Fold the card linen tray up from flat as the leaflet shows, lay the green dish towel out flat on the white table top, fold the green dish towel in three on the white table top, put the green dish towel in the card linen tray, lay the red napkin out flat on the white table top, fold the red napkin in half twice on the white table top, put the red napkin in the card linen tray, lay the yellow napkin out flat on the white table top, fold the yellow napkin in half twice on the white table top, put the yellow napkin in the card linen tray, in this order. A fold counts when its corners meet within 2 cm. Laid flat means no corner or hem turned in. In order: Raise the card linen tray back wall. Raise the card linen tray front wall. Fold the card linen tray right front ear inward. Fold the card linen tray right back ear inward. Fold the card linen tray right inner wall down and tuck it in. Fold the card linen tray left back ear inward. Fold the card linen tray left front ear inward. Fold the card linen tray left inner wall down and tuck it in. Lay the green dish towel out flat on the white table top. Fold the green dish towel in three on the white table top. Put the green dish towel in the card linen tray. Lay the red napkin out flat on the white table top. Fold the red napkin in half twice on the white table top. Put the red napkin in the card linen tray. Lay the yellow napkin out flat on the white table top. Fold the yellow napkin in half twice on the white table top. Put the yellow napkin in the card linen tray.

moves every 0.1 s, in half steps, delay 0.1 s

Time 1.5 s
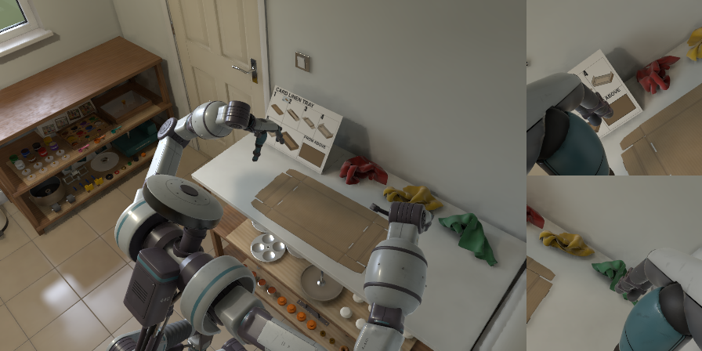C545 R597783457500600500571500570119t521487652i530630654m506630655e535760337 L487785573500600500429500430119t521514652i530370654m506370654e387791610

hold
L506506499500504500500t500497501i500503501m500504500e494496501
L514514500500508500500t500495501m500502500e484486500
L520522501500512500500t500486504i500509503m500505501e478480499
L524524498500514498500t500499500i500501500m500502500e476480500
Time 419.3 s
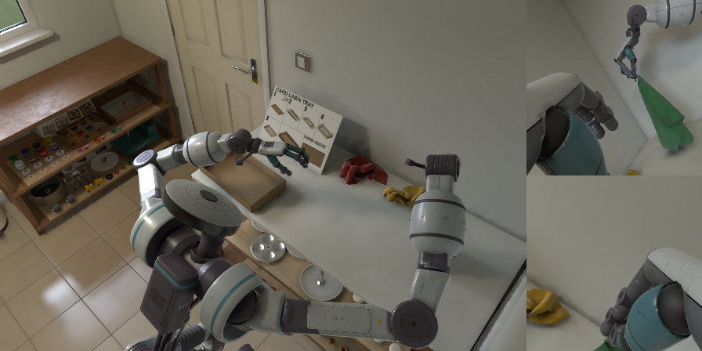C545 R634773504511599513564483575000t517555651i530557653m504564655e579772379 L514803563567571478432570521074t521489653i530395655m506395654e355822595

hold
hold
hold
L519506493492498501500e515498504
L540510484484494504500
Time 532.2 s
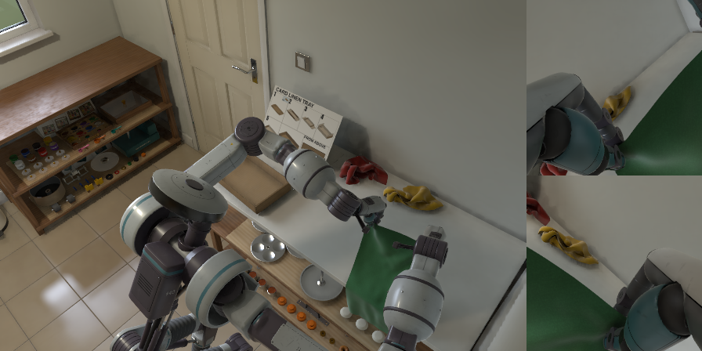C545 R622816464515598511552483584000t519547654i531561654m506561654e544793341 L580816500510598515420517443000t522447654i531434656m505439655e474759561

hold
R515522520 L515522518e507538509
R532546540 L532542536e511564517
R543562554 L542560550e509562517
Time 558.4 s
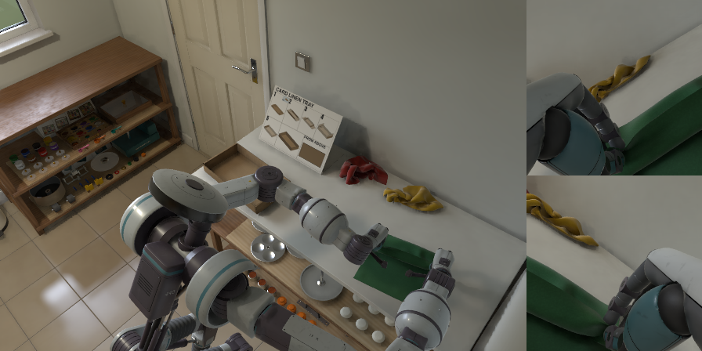C545 R644863478519594528552466578000t522552650i530571653m506569652e553799353 L593862508518594527447533422000t522448650i530431653m506432653e485813551

R511462517 L511460521498504500500e496472515
R515462516 L513458522498504500500e498470514
R517458520 L518454526498502502500e498470510
R520456525 L521454529e499474506
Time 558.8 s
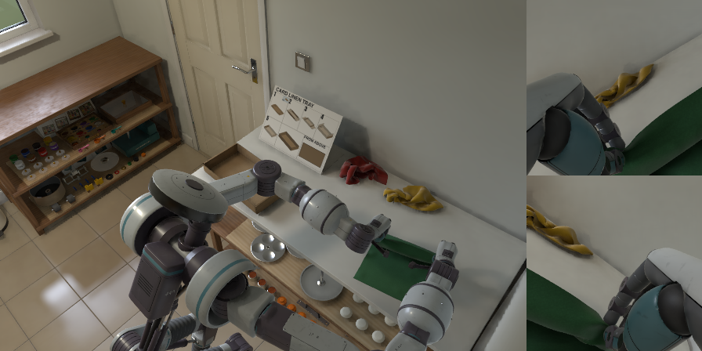C545 R647855481519594528552466578000t522552650i530571653m506569652e555799355 L596854512518595526445531423000t522448650i530431653m506432653e484808554

R523452533 L525452535e499472506
R526458537 L526458540e497476507
R526462539 L527462542500500498500e497478507
R524468539 L527468542e497480507
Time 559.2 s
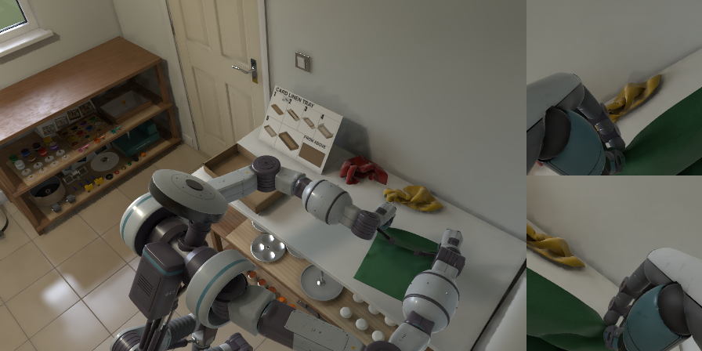C545 R651846488519594528552466578000t522552650i530571653m506569652e558798361 L601845520517595525444531423000t522448650i530431653m506432653e484803555

R522476539 L524478541
R524478539 L526480539
R524484537 L524484537
R521488533 L523488533
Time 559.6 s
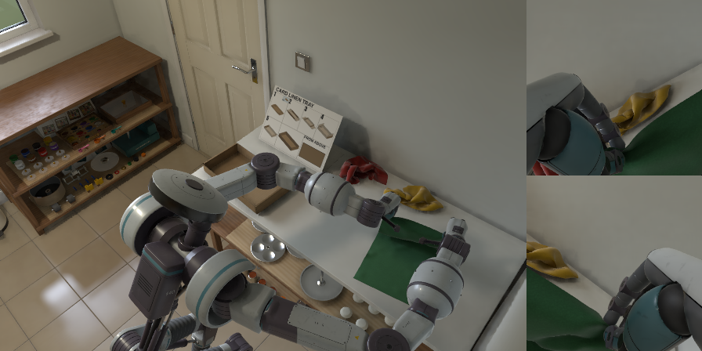C545 R656841496519594528552466578000t522552650i530571653m506569652e563797370 L606840528518595525445531423000t522448650i530431653m506432653e484799556

R521490531 L521490531
R518492528 L521492529
R513496516 L513496518
R505500505 L505498507
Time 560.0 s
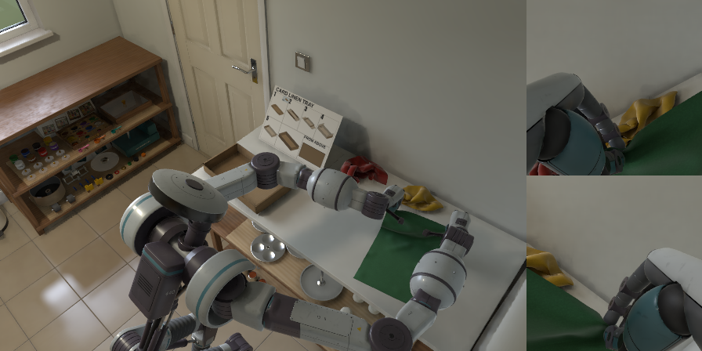C545 R660839502519594528552466578000t522552650i530571653m506569652e566797377 L611838534518595525445531423000t522448650i530431653m506432653e484799556

Le500492502
Re500494498
hold
hold
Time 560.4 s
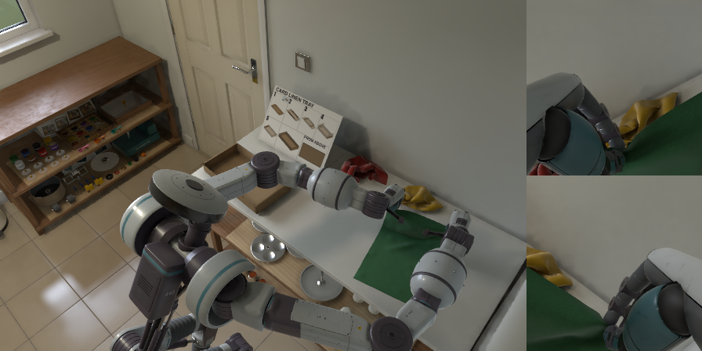C545 R661839502519594528552466578000t522552650i530571653m506569652e566797378 L611838534518595525445531423000t522448650i530431653m506432653e484798556

hold
hold
hold
hold
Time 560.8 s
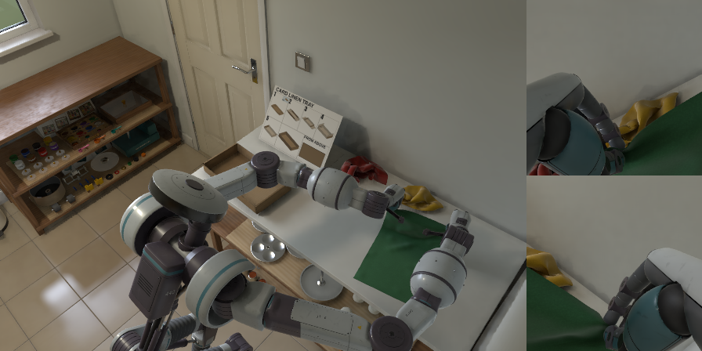C545 R661839502519594528552466578000t522552650i530571653m506569652e566797378 L611838535518595525445531423000t522448650i530431653m506432653e484797556

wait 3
R495506495 L495508495
R492514487 L490516487502498500500
R489518481 L487520484
R489518481 L489520481502498500500
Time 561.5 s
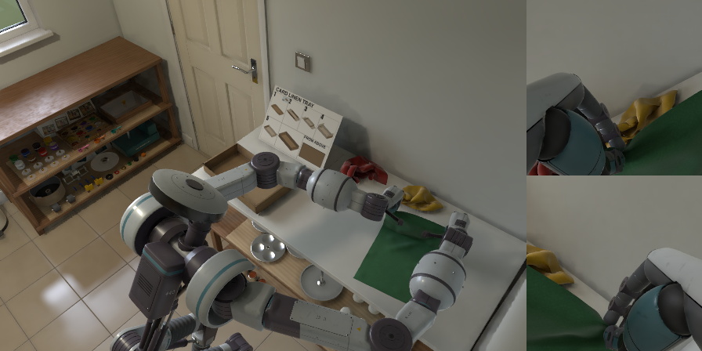C545 R660841500519594528552466578000t522552650i530571653m506569652e566797376 L610840533519595526445532423000t522448650i530431653m506432653e484798556

R487518482 L487522484
R487522482 L487526480502498500500
R485524480 L485526480502496500500
R485526478 L484528476502496500500
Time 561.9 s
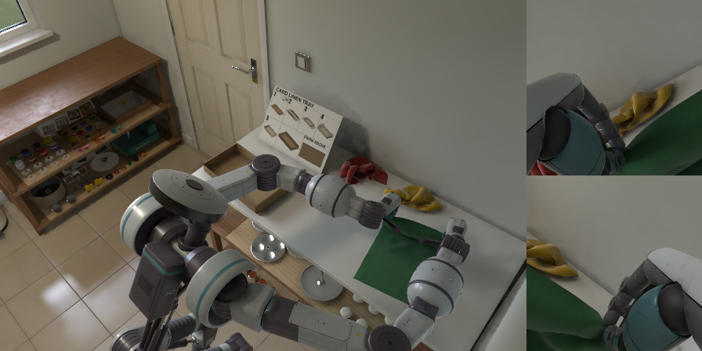C545 R657845497519594528552466578000t522552650i530571653m506569652e564798372 L607844529519594527446533422000t522448650i530431653m506432653e484801556

R486528474 L482530474
R484530474 L482534472502500500500e500514498
R482532474 L480534473e500512498
R482532474 L481530470e501514496
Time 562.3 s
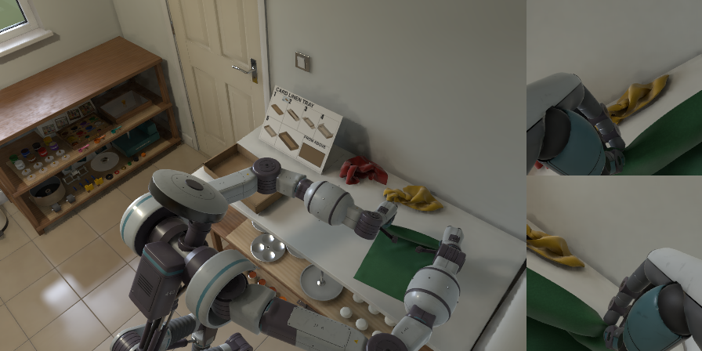C545 R654851492519594528552466578000t522552650i530571653m506569652e561799367 L603851524519594529448534422000t522448650i530431653m506432653e484805555

R484532474 L482528472e501518494
R484532474 L484530474e501518494
R484528474 L484528476e501516494
R484528476 L484528476e501516494
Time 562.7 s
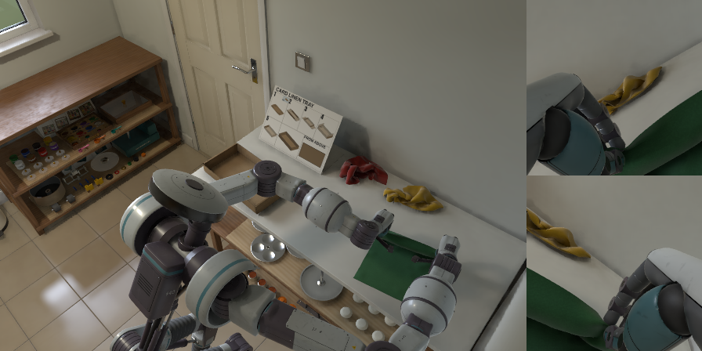C545 R650857486519594528552466578000t522552650i530571653m506569652e559800362 L600857519519594529448534422000t522448650i530431653m506432653e484808554

R487524478 L485524478e501514496
R487524480 L487524480e501514496
R487522482 L487524482e501514494
R489518483 L489520483e501512494
